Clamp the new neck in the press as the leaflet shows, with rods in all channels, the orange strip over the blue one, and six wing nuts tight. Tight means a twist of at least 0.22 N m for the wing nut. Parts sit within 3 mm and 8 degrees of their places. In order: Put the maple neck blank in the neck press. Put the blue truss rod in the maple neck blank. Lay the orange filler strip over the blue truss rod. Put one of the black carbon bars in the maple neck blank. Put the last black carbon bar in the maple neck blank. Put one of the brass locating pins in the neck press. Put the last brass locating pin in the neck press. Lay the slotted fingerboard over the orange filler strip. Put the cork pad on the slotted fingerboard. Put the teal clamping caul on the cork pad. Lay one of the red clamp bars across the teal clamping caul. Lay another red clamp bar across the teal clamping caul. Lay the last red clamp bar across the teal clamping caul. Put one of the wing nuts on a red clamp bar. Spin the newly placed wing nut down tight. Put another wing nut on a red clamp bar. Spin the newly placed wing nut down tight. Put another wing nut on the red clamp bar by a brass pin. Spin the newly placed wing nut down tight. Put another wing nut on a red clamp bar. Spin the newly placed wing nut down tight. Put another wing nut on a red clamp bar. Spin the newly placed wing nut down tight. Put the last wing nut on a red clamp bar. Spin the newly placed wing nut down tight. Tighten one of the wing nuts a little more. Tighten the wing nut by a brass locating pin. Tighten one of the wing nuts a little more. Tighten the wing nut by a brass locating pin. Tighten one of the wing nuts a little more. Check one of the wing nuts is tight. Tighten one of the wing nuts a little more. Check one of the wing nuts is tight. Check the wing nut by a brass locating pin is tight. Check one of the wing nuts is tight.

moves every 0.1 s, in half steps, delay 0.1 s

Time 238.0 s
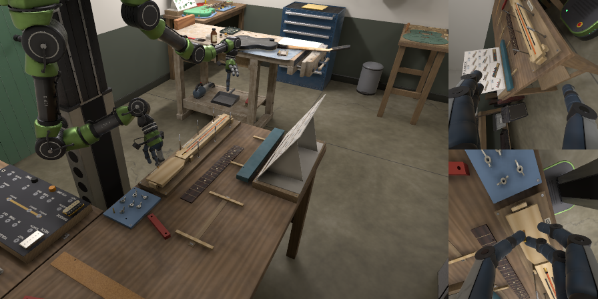C535 R438698513500600500427500569008t500495644i512531647m488508644e347665497 L517683687507552415473583549126t500575645i512426647m488426647e464632658

R521500554500460500500
R521500554502460498500
R520500556502460498500
R520498558502460498500
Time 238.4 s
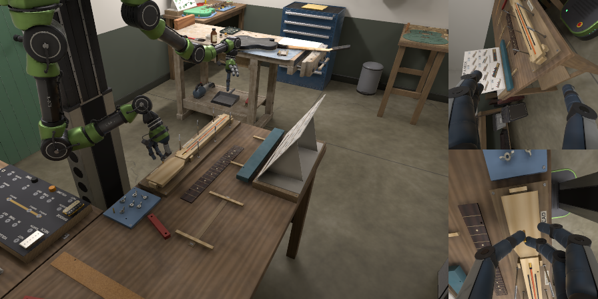C535 R442698522499600500413500550008t500495644i512531647m488508644e351666497 L517683687507552415473583549126t500575645i512426647m488426647e464632658

R522498558502460500500
R522500558500460500500
R525500559502460500500
R525500561502460502500
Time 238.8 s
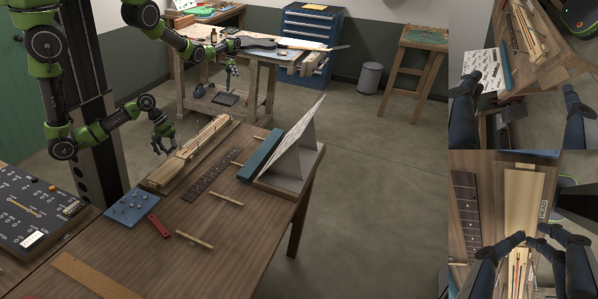C535 R446698532499600500404499528008t500495644i512531647m488508644e356667498 L517683687507552415473583549126t500575645i512426647m488426647e464632658

R527500562503462503500
R526500565503462503500
R528502566503460503500
R528504568502460502500
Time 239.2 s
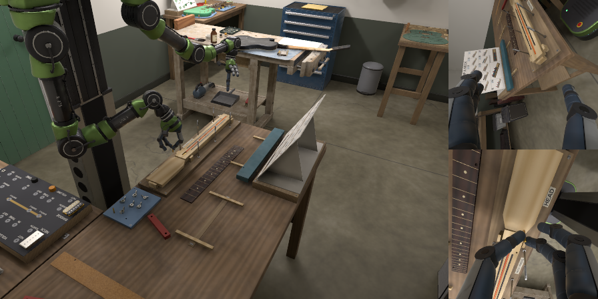C535 R451699543497600501400497506008t500495644i512531647m488508644e363667501 L517683687507552415473583549126t500575645i512426647m488426647e464632658

R529506570501460504500
R529508572502462502500
R531514573503472503500
R527524570
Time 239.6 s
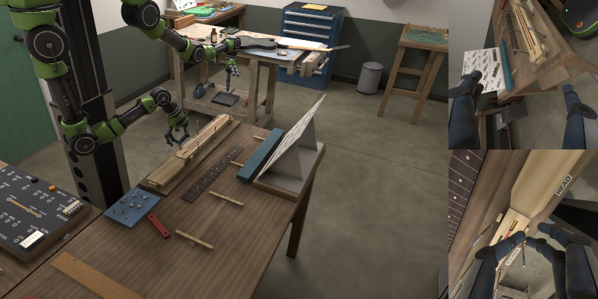C535 R456700555495600500402495483008t500495644i512531647m488508644e371667507 L517683687507552415473583549126t500575645i512426647m488426647e464632658

R522532554502494500500
R513536534
R505526515
hold
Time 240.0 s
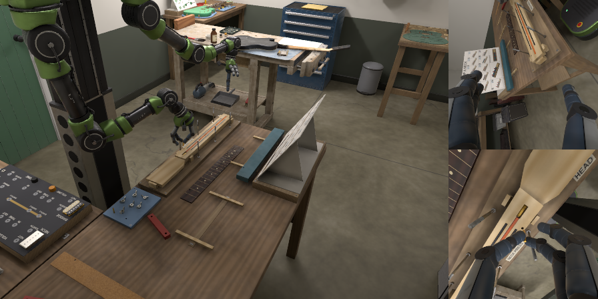C535 R460705564494600500402494479008t500495644i512531647m488508644e377667511 L517683687507552415473583549126t500575645i512426647m488426647e464632658

hold
R498500500
hold
hold
R498502500
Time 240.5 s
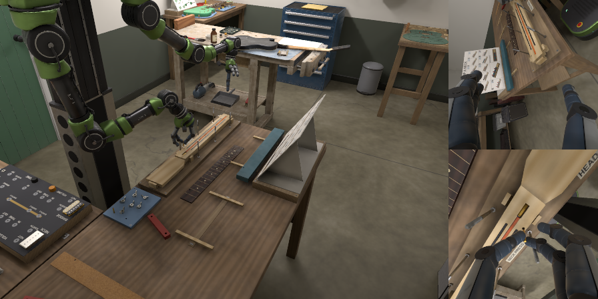C535 R460706564494600501402495479008t500495644i512531647m488508644e377667511 L517683687507552415473583549126t500575645i512426647m488426647e464632658

R498506498
R497508497
R496510499
R496506499
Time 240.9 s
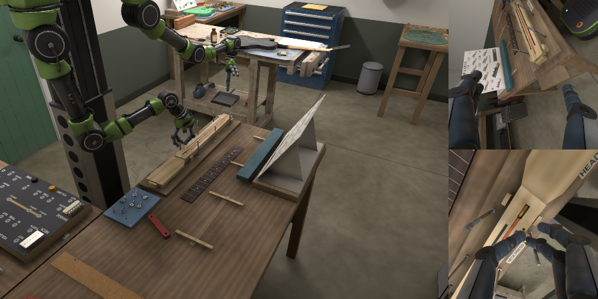C535 R460707564494600501402494479008t500495644i512531647m488508644e377667511 L517683687507552415473583549126t500575645i512426647m488426647e464632658

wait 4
R498500500
R498502498
R498504498
hold
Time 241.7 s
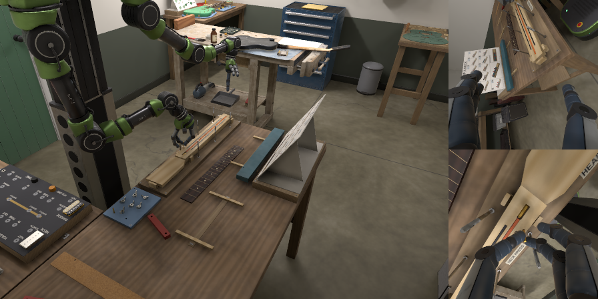C535 R460708564494600501402495479008t500495644i512531647m488508644e376667511 L517683687507552415473583549126t500575645i512426647m488426647e464632658

R498504500
hold
R496502499
R496502499
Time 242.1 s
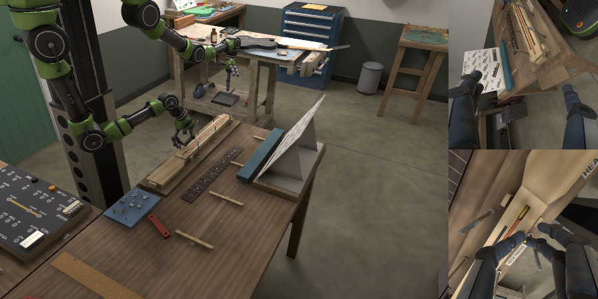C535 R461709564494600501402495479008t500495644i512531647m488508644e376667511 L517683687507552415473583549126t500575645i512426647m488426647e464632658

R496504499
R498498500
hold
hold
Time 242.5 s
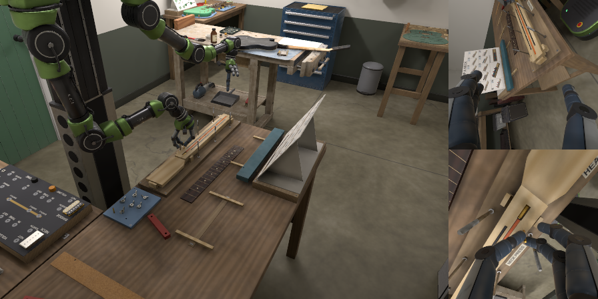C535 R461709564494600501402495479007t500495644i512531647m488508644e376667511 L517683687507552415473583549126t500575645i512426647m488426647e464632658

hold
hold
hold
hold
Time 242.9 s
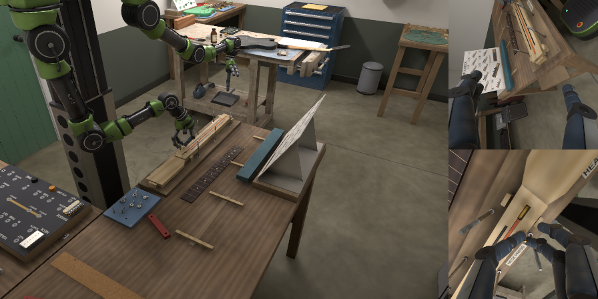C535 R461709564494600501402495479007t500495644i512531647m488508644e376667511 L517683687507552415473583549126t500575645i512426647m488426647e464632658

R496500499
hold
hold
hold
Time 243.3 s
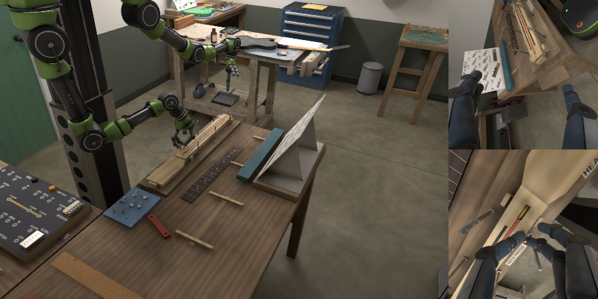C535 R461709564494600501402495479007t500495644i512531647m488508644e376667511 L517683687507552415473583549126t500575645i512426647m488426647e464632658

hold
hold
hold
R496498499
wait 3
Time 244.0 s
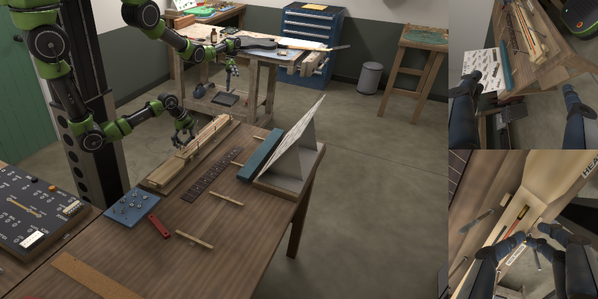C535 R460709564494600501402495479007t500495644i512531647m488508644e376667511 L517683687507552415473583549126t500575645i512426647m488426647e464632658

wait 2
R496500499
hold
R496502499
hold
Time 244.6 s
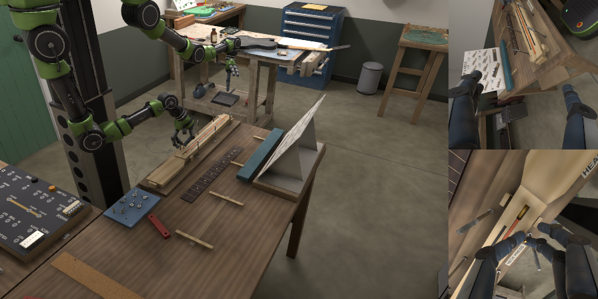C535 R460709564494600501402495479007t500495644i512531647m488508644e376667511 L517683687507552415473583549126t500575645i512426647m488426647e464632658

R498504500
R498504500
R498498500
hold
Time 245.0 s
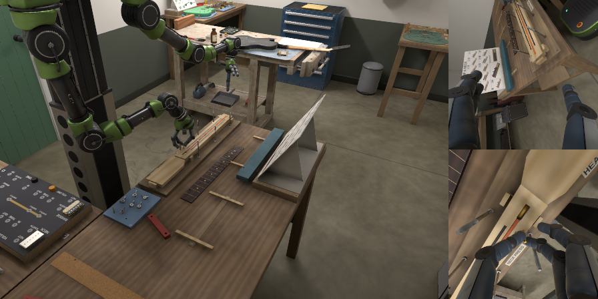C535 R460709564494600501402495479007t500496643i512531647m488508644e376667511 L517683687507552415473583549126t500575645i512426647m488426647e464632658

hold
hold
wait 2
R496498499
R496496499
